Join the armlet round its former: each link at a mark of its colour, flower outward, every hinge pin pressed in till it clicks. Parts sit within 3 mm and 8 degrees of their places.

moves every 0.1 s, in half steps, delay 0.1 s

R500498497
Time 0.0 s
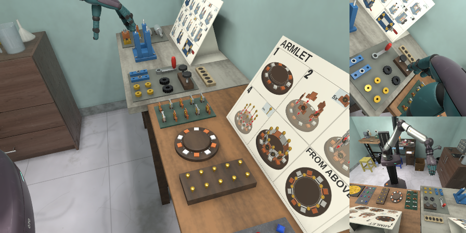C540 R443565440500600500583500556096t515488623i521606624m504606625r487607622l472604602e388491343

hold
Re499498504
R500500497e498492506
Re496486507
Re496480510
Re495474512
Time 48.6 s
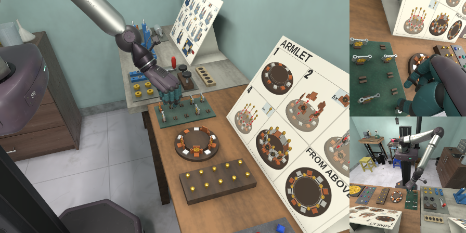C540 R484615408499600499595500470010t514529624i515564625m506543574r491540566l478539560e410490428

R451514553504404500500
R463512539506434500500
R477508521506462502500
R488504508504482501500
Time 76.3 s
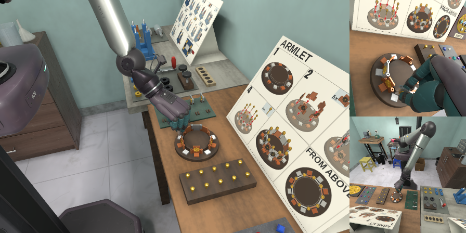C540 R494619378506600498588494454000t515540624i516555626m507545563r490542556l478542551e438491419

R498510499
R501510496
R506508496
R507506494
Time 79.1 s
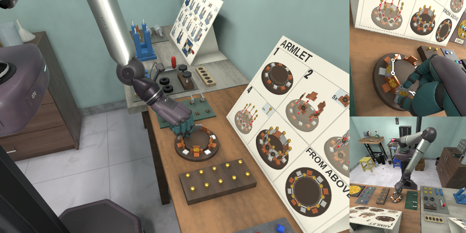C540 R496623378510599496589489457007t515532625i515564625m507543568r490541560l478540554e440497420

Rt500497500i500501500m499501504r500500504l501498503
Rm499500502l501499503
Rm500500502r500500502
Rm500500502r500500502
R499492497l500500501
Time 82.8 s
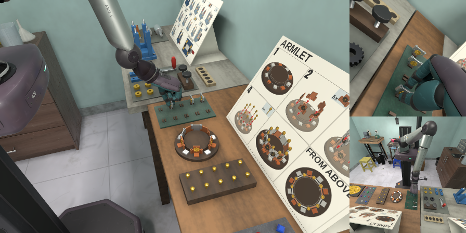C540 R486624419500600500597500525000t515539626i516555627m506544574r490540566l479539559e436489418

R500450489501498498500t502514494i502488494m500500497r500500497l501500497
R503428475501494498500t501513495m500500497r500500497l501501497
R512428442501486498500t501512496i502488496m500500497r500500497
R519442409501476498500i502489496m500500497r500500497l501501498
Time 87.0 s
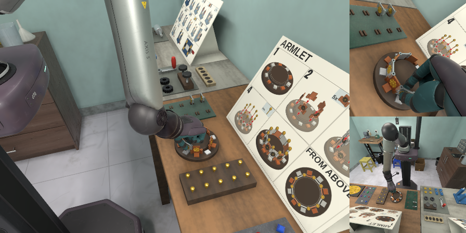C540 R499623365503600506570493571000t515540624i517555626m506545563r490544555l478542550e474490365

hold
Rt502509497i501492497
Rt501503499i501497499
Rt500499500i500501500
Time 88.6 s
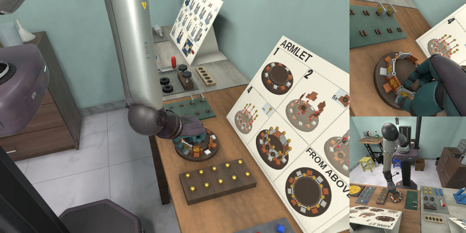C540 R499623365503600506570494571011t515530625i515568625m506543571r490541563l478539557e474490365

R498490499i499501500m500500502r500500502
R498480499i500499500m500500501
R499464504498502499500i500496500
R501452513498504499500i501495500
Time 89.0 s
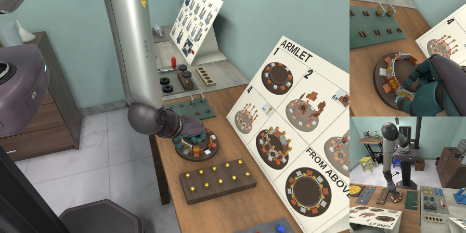C540 R499622365503600506570494571012t515529625i515570625m506543574r490540566l479539560e473488365

R503454540498510499500
R506468571499518502500
R510482610497528501500
R513492634497534503500e448482608
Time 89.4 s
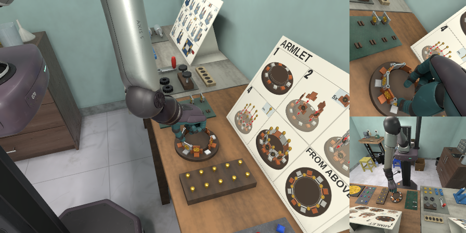C540 R500615373504600505575494566010t515529625i515565625m506543574r490540566l479539560e467481372

R512496653497540503500
R513498660497542503500
R512500662497542503500
R513504660497542503500
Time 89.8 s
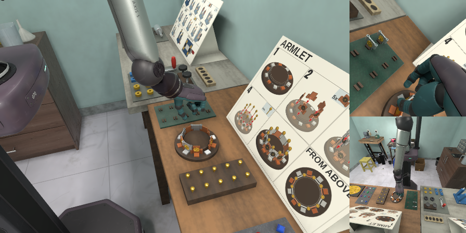C540 R503615396502600502587497549010t515529625i516565625m506543574r490540566l479539560e457480392

R510512646497538503500
R510520627499534504500
R505518590499524502500
R503512557500514500500
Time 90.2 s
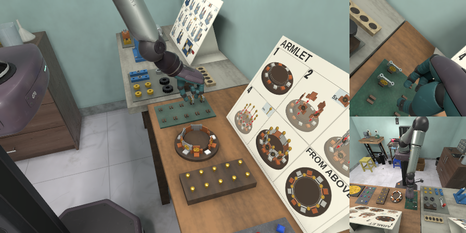C540 R505617419500600500596500529010t515529625i516565625m506543574r490540566l479539560e444485411

hold
R501502509
hold
hold
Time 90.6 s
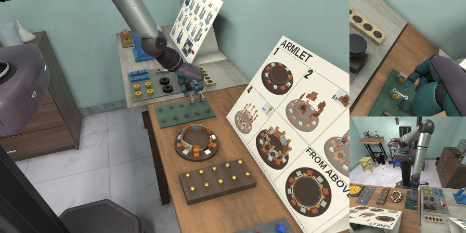C540 R505618425500600500597500525010t515529625i516565625m506543574r490540566l479539560e441487414

hold
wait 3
R498498495
hold
hold
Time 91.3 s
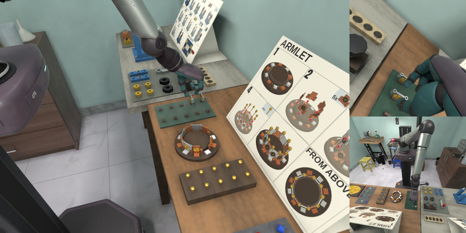C540 R505619424500600500597500525010t515529625i516565625m506543574r490540566l479539560e441487414

hold
R499506497
R501516498500502500500
R501524498
R499526497
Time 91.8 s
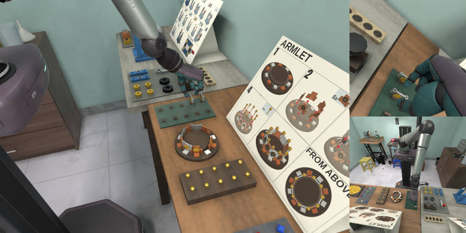C540 R505620424500600500597500525010t515529625i516565625m506543574r490540566l479539560e442489415

R499522497
R499518497
hold
R499506497t500505500i500495500
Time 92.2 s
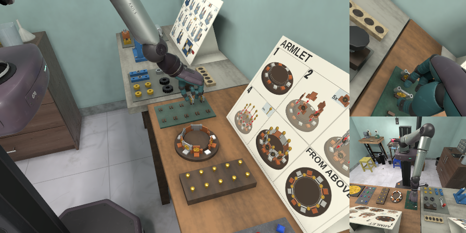C540 R505624424500600499597500525010t515529625i516565625m506543574r490540566l479539560e443492416

hold
Rt500505500i500495500
Rt500505500i500495500
Rt500505500i501495500
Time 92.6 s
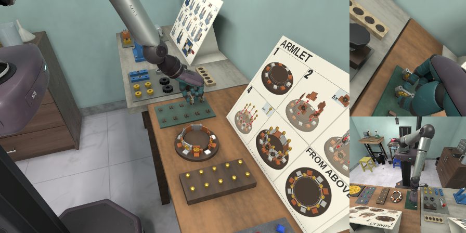C540 R505624424500600500597500525002t515534625i516560626m506543574r490540566l479539560e443493416

Rt500505500i501494500
Rt500505500i501495500
Rt500501499
Rt501505498i501495498m500500499l500500499
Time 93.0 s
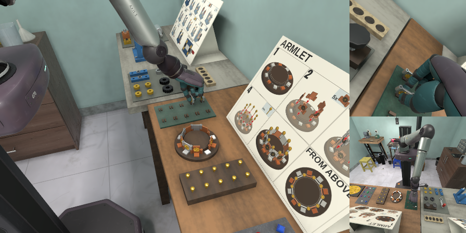C540 R505624424500600500597500525000t515539625i516555626m506543574r490540566l479539560e443493416

Rt501510496i501491496m500500497r500500497l500500498
R499498497t501513495i501489495l501500497
R499490497t501512496m500500497r500500497
R499476497i502489496m500500497r500500497l501501497
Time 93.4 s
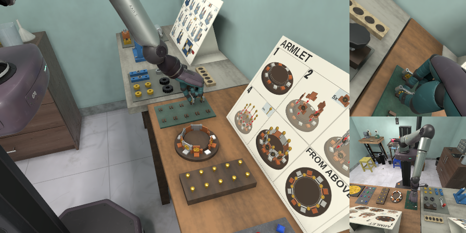C540 R505624424500600500597500525000t515540624i516554625m506544571r490540563l479539557e443493416

R499452491502494501500m500500497r500500497
R501430481502486501500m500500497r500500497l500500498
R505430455500464500500m500500497r500500497l500500498
R509440428501444498500e588424350
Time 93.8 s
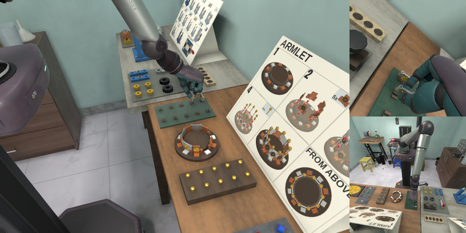C540 R505617423500600500596500529000t515540624i516554625m507544567r490540560l479539554e445483408

R511460414503430499500m500500497r500501498l500501498e607444319
R510476411504426500500e605468307
R507488412504426500500e594488303
R508494415504428500500m500501498r499501499l500501499e579502303
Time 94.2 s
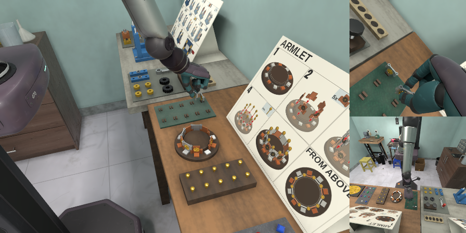C540 R507611410501600500579499561000t515540624i516554625m507544564r491541557l479540552e461476380

R510496416505432498500e558512329
R512496416505434498500e537516386
R509500418504434500500r500502499e523518449
R508500415504430501500e520524482
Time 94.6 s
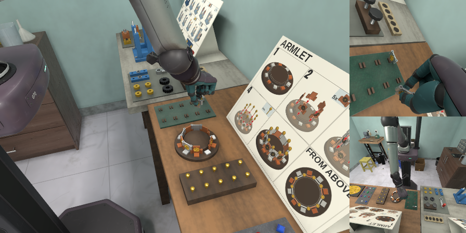C540 R510610397502600503551496586000t515540624i516554625m507545563r490542556l478541551e468478359

R508502393502412501500
R511502371501394503500
R511504356503386503500
R511510360502392505500
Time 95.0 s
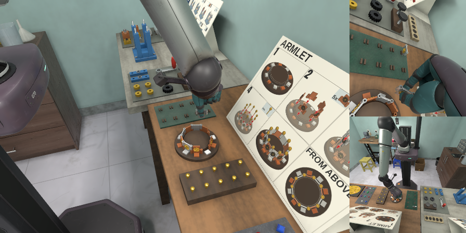C540 R512610381501600505503495600000t515540624i516554625m507545563r490543556l478541551e473485356

R507526391500416504500
R504538426500442504500
R501542460499468502500
R501534481
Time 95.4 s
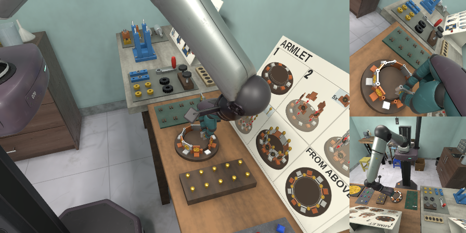C540 R513615364496600506459493591000t515540624i516554625m507545563r490543556l478541551e479496353

R500520494
hold
hold
R497500501
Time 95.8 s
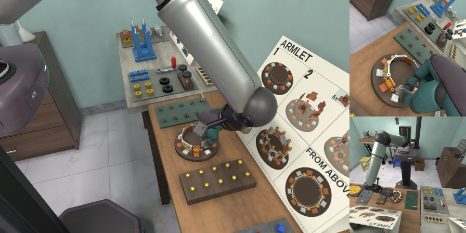C540 R513618363496600505456494590000t515540624i516554625m507545563r490543556l478541551e479499352

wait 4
R497498501
hold
hold
hold
R500500500500498500500
R501502498500494500500
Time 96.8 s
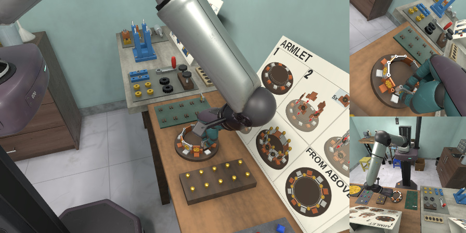C540 R513618363496600505456494590000t515540624i516554625m507545563r490543556l478541551e479499353

R501504498500490500500
R499506497
R498508499
R497508501
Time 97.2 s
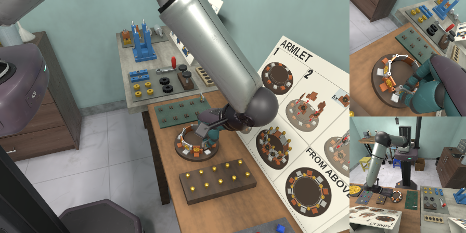C540 R513619363496600505452494588000t515540624i516554625m507545563r490543556l478541551e480501353

R494508504
R493506506
R493506506
R496506505t503510497
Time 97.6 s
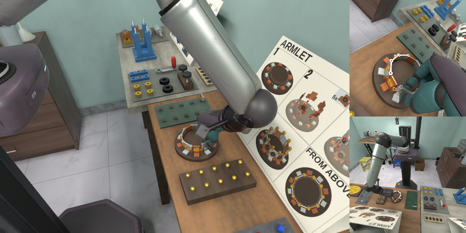C540 R513620364496600505452494587000t515540624i516554625m507545563r490543556l478541551e480501354

R496506505
R497506503
R497506501
R498508499
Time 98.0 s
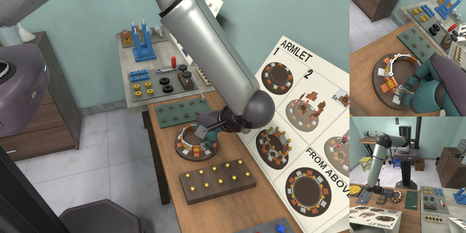C540 R512622364496600505452494587000t516540624i516554625m507545563r490543556l478541551e480502354

R498506499
R498504499
hold
hold
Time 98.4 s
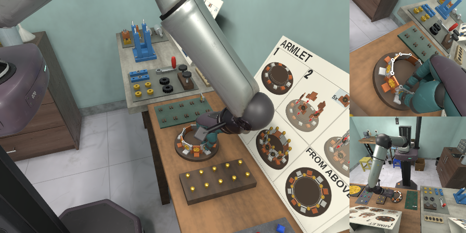C540 R512623364496600505452494587000t516540624i516554625m507545563r490543556l478541551e481503354

hold
Rt501505498i501494498
Rt501500500i500499500
Rt500498500i500502500
Rt500497500i500503500
hold
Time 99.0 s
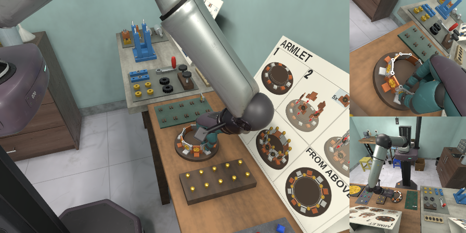C540 R512623364496600505452494587000t516537624i516556626m507545563r490543556l478541551e481503354

hold
Rm500499505r500498504l500500503
Rm500499504r500499503l500499503
Rt500496500i499504500m500499508r500498506l501498506
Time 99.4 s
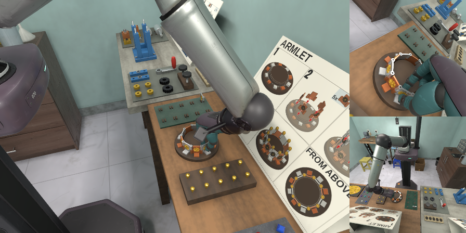C540 R512623364496600505452494587000t516536624i516558626m507544566r490542559l478541553e481503354

Rr500499504
Rm500501504r500500504l500500503
Rm500500502r500500502l500500502
Rt500497500i500503500m499500502r500500502
hold
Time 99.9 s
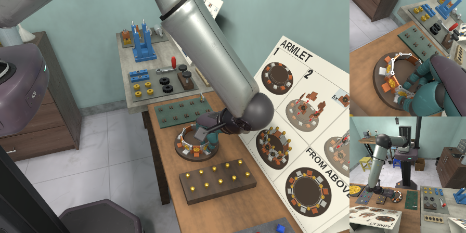C540 R512623364496600505452494587006t515532624i516562626m507544572r490541564l478539558e481503354

Rm500500502r500500502l500500501
Ri499501500m500500501r500499501
R497494501i499501500
R497484501
R499470504500502500500e493478495
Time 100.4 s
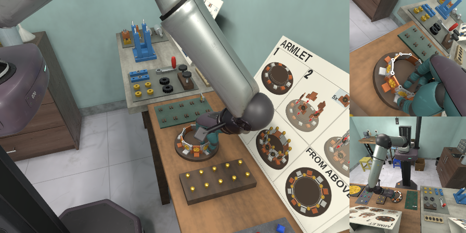C540 R512623364496600505452494587010t515529624i515564626m506544574r490540566l478539560e480502354

R498452510500508500500
R500450532500528500500
R499462566498556499500
R501480604498586499500
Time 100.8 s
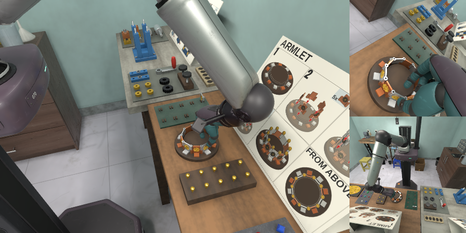C540 R512616367496600505459494591010t515529624i515564626m506544574r490540566l478539560e478495355

R503490633496610499500
R501494636496614499500
R500496618496604499500e473454524
R499498599497588501500e481466505
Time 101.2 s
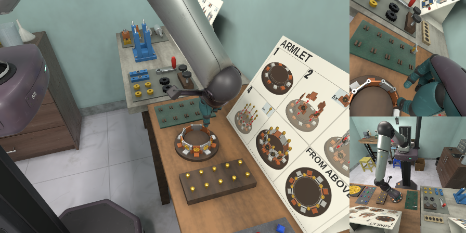C540 R514614388500600505515495599010t515529624i515564626m506544574r490540566l478539560e473485360

R497498587497580501500
R497500583497574501500e482484551
R495502582497572503500e465488613
R497502583497570503500e448496656
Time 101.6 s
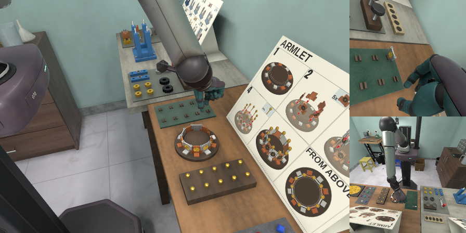C540 R514614403501600503557497582010t515529624i515564626m506544574r490540566l478539560e470482367

R499502584496570500500
R502506591496578500500
R504516598496584499500
R504516588498574499500
